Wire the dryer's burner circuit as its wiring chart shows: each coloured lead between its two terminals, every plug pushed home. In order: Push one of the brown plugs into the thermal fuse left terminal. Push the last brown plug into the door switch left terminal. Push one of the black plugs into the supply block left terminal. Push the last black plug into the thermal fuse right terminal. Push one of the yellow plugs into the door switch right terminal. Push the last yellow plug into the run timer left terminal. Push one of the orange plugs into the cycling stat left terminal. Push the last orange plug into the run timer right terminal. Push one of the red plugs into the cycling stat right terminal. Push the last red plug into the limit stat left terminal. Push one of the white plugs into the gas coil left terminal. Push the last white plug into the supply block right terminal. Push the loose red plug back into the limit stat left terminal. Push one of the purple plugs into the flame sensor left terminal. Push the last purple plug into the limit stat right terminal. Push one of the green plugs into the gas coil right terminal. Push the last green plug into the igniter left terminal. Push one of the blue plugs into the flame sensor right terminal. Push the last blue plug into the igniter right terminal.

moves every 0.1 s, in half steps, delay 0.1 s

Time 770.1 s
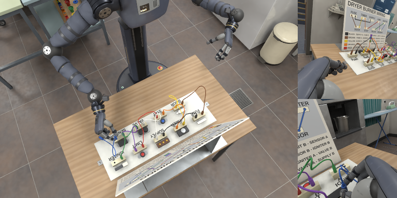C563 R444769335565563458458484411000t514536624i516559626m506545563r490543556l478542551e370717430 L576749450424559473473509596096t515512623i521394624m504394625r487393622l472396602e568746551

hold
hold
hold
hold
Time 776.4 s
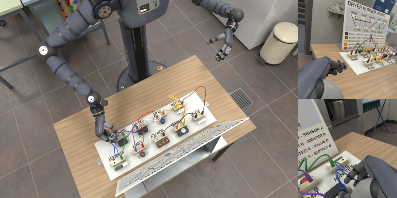C563 R444771334566568468457500410008t515530625i515564626m506543574r490540566l478539559e370709423 L576749450424559473473509596096t515512623i521394624m504394625r487393622l472396602e568746551

hold
Rt500506500i501494500
Rt500500499i501494500
Rt500503499i500497499
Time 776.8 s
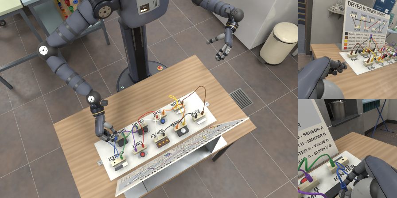C563 R444771334566568468457500410002t515534625i516559626m506543574r490540566l478539559e370709423 L576749450424559473473509596096t515512623i521394624m504394625r487393622l472396602e568746551

Rt501508497i501493497m500500499r500500499l501500499
Rt501512497i501492497m500500497r500500497l501500497
hold
R500500500t501510497m500500497r500500497
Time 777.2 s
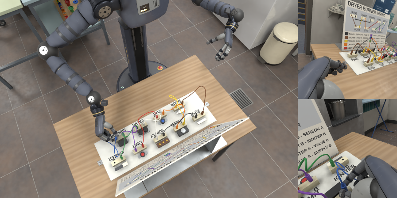C563 R444771334566568468457500410000t515536624i516558626m506544572r490540563l479540557e370709423 L576749450424559473473509596096t515512623i521394624m504394625r487393622l472396602e568746551

Rm500500497r500500497l500500498
Ri502491497m500500497l500500498
Rm500500497r500500497l500501498
Rm500500497r500501497l501501498
hold
Rm500500497r500501498l500501498
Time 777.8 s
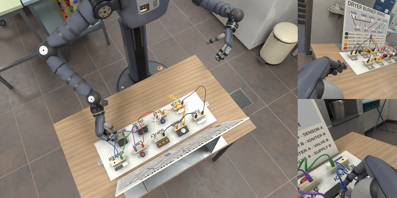C563 R444771334566568468457500410000t515536624i517558626m506544566r490541558l479541553e370709423 L576749450424559473473509596096t515512623i521394624m504394625r487393622l472396602e568746551

Rt501513496i501488495m500500497
R500502500t501515495i502485494r500501498l499501498
R500506500m500501498
R499508503t501516495r499501499
R499512503r499502499
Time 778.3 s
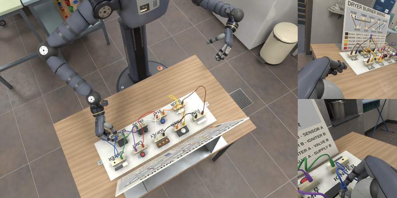C563 R444771334566568468457500410000t516536624i516557625m506545563r490541556l478542551e370710423 L576749450424559473473509596096t515512623i521394624m504394625r487393622l472396602e568746551

R499514503
R499514503
Re501498497
R499512503
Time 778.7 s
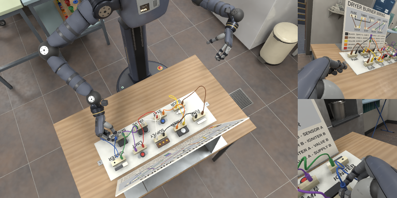C563 R444772334567567468457500410000t517536624i516557625m506545563r490543556l478542551e370710423 L576749450424559473473509596096t515512623i521394624m504394625r487393622l472396602e567746551

hold
hold
R499514503
hold
R499516503
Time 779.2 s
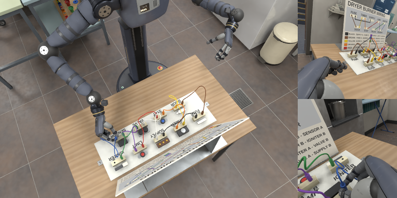C563 R444772334567567468457500410000t517536624i516557625m506545563r490543556l478542551e370710423 L576749450424559473473509596096t515512623i521394624m504394625r487393622l472396602e567746551

R501518502
hold
hold
R499512503
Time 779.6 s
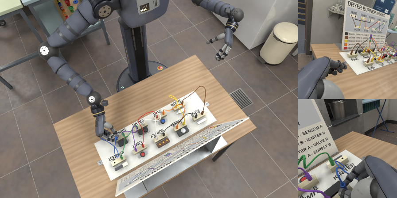C563 R444773334567567468457500410000t517536624i516557625m506545563r490543556l478542551e370710423 L576749450424559473473509596096t515512623i521394624m504394625r487393622l472396602e567746551

hold
hold
R501508502
R501506502
R501502502
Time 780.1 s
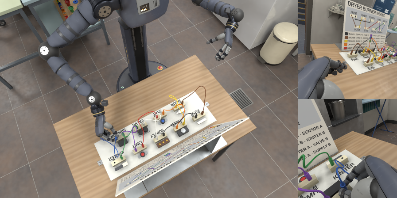C563 R444773335566568468457500410000t517536624i516557625m506545563r490543556l478542551e370710423 L576749450424559473473509596096t515512623i521394624m504394625r487393622l472396602e567746551

R501500502
R501496502
R501494502
hold
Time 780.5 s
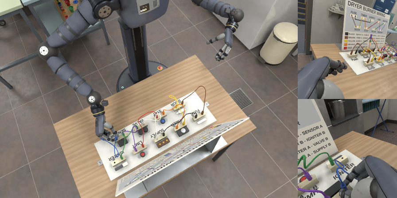C563 R444772335566568468457500410000t515536624i516558625m506545563r490543556l478542551e370709423 L576749450424559473473508596096t515512623i521394624m504394625r487393622l472396602e567746551

R500496500
hold
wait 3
R498494501
hold
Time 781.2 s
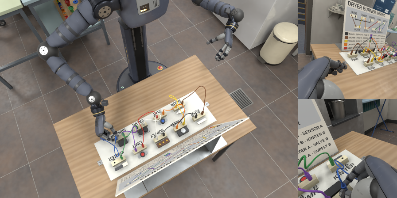C563 R444772335566568469457500410000t515536625i516557625m506545563r490543556l478542551e370709423 L576749450424559473473508596096t515512623i521394624m504394625r487393622l472396602e567746551

hold
hold
R501498502
R501500502
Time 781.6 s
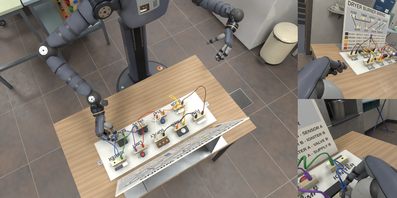C563 R444772335566568469457501410000t514536625i516557625m506545563r490543556l478542551e370709423 L576749450424559474473508596096t515512623i521394624m504394625r487393622l472396602e567746551

R499504503
R498506501
R498508501
R498510501
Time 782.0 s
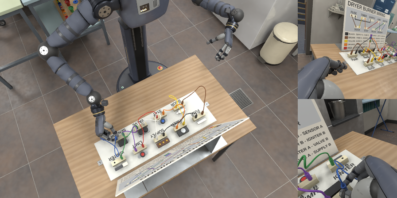C563 R444772335566568468457500410000t515536625i516557625m506545563r490543556l478542551e370710423 L576749450424559473473509596096t515512623i521394624m504394625r487393622l472396602e567746551

R498512501
R498514501
hold
hold
